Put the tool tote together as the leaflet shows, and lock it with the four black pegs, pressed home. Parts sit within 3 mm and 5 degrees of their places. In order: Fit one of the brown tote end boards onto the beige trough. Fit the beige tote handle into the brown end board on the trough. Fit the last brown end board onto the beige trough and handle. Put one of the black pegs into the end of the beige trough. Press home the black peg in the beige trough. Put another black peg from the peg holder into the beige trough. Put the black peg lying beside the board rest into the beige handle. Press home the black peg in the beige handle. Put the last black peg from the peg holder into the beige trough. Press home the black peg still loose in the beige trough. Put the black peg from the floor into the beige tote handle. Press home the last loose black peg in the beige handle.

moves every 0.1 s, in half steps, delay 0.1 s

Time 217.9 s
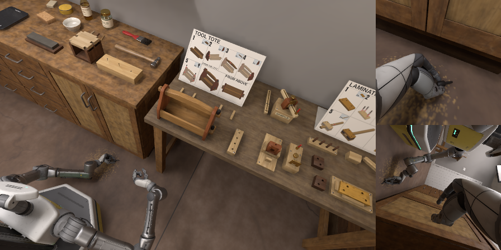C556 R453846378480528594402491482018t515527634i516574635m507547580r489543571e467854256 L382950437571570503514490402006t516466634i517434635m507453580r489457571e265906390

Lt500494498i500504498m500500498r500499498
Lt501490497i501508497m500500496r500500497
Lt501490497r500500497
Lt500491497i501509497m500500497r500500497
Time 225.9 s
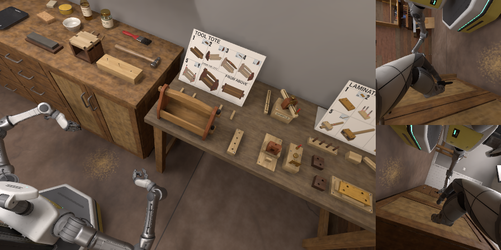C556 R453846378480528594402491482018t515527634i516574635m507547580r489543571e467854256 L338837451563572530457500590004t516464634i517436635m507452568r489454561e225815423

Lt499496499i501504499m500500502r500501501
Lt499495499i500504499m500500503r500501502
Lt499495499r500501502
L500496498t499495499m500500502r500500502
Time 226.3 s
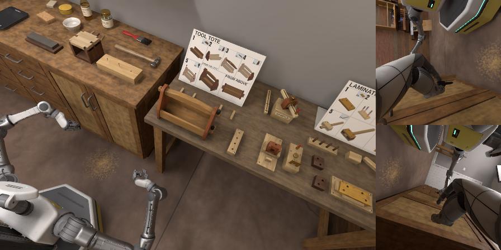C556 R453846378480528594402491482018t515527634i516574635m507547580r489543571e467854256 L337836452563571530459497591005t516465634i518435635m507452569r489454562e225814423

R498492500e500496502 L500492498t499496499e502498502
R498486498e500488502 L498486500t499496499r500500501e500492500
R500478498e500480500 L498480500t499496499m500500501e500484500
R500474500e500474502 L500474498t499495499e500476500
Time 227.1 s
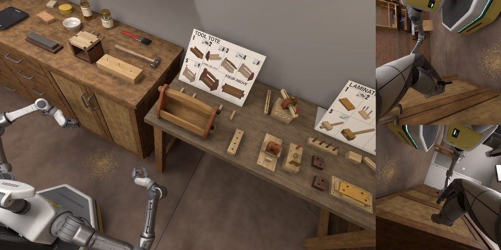C556 R453839378480528594402491482018t515527634i516574635m507547580r489543571e467845256 L338828452563571530459498591005t516465635i517435635m507452572r489455564e225806423

R500448500e502456504 L500448500t499496499e504456502
R500448500e502456504 L498450498t498495499e502456500
R498454500e500458502 L498454498t498495499e500460500
R498456498e500458500 L500456500t498495499i501506499e502460500
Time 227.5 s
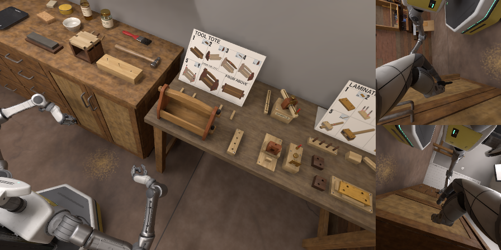C556 R453827378480528594402491482018t515527634i516574635m507547580r489543571e467835257 L337816452563571530459497591005t516465635i517435635m507452572r489455564e226796423

R500460498e500462500 L500460500t498495498e502462502
R500460500e500462502 L498460498t498495498e500462500
R498458500e500460502 L498458498t499494498e500460500
R498456498e500458502 L500456500t499494498e502460502
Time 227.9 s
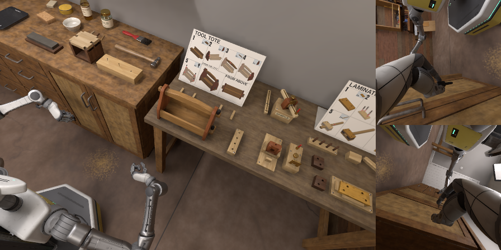C556 R453819378480528594402491482018t515527634i516574635m507547580r489543571e467826257 L337808452563572530459498591005t516465635i517436635m507452572r489455564e226787423

R500456498e500458502 L500456500t499494498e502458502
R500454500e500456502 L498454498t498495499e502456500
R498452500e502456502 L498452498t498495499e500456500
R498460498e500462502 L500460500t499494499e502462502
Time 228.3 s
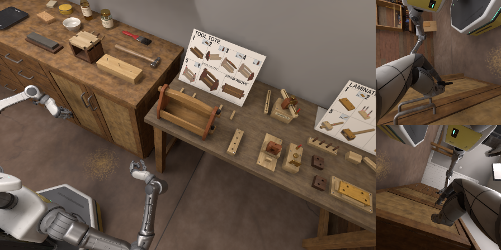C556 R453809378480528594402491482018t515527634i516574635m507547580r489543571e467817256 L337799452563572530459498591005t516465634i517436636m507452572r489455564e226777423

R500460498e500462502 L500460500t499494498e502464502
R500458500e500460502 L498458498t499494498e502462500
R498458500e500458502 L498458498t498494498e500460500
R498456498e500458502 L500456500t499495499e502458500
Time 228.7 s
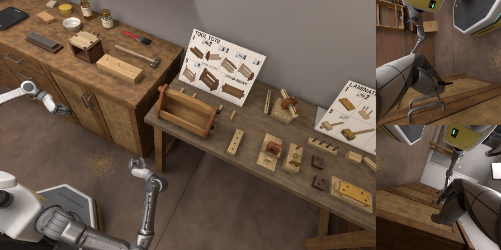C556 R453799378480528594402491482018t515527634i516574635m507547580r489543571e467808256 L337788452563571530459498591005t516465634i517436636m507452572r489455564e226768423

R498456498e500458502 L500456500t499495499e502460502
R498456500e502458502 L498456498t499494499e502460500
R500460500e502462504 L498462498t499494498e500464500
R500460498e500464502 L498462498t499494498e502466502
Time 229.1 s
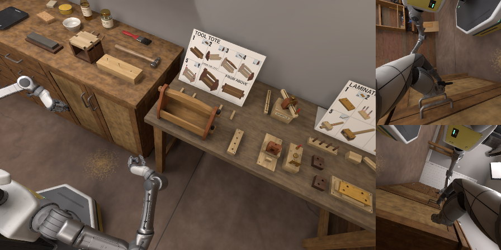C556 R453790378480528594402491482018t515527634i516574635m507547580r489543571e467798256 L337779452563572530459498591005t516465635i517436636m507452572r489455564e226759423

R498456498e500462502 L500458500t499495498e502462502
R498458498e500462502 L498458500t499495499e502460502
R500458500e500460502 L498456498t499495499e502460500
R500460500e500460502 L498458498t499494499e502462502
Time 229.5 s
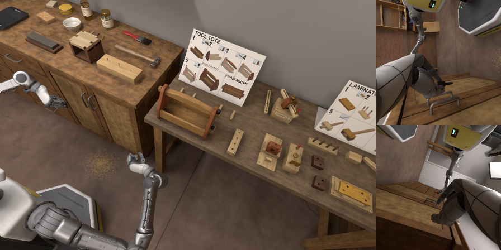C556 R453782378480528594402491482018t515527634i516574635m507547580r489543571e467790256 L338772452563571530459498591005t516465634i517436636m507452572r489455564e226750423

R498456498e502458502 L500456500t499494498e502460502
R498460498e500462502 L500462500t499494498e502464502
R498458498e500460504 L498458498t499495499e502462500
R498456500e500458504 L498456498t499495499e502458500
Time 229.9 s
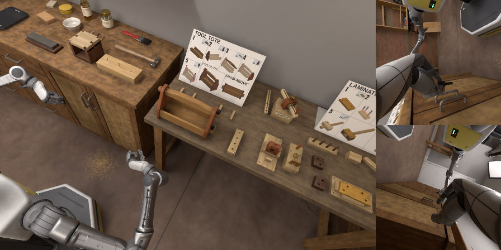C556 R453772378480528594402491482018t515527634i516574635m507547580r489543571e467781256 L338762452563571531459497591005t516465634i517436636m507452572r489455564e226742423

R498454500e502456504 L498454498t499494499e502456500
R500458498e502460502 L498458498t499494498e502462502
R500462498e500464502 L498462500t499494498e502466502
R498458498e500462504 L500460500t499495498e502462502
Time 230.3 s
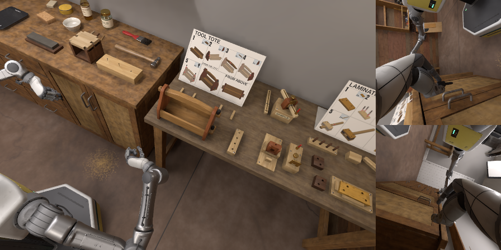C556 R453764378480528594402491482018t515527634i516574635m507547580r489543571e467771256 L337753452563572531459497591005t516465635i517436636m507452572r489455564e225732423

R498456500e500458504 L500458498t499495499e502460502
R498456498e500458502 L498456498t499495499e502460502
R498458498e500458502 L498458500t499494499e502458500
R498464498e500462502 L498464498t499494499e502462500
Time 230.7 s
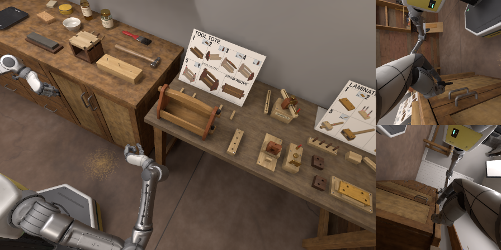C556 R453754378480528594402491482018t515527634i516574635m507547580r489543571e467762256 L338743452563571530459498591005t516465634i517436635m507452572r489455564e225723423

R500470500e500466502 L498470498t499494499e500468500
R500474500e500474504 L498474500t499495498e502476502
R498480498e500484504 L500482500t499495498e502484502
R498488498e502488502 L500488498t499495498
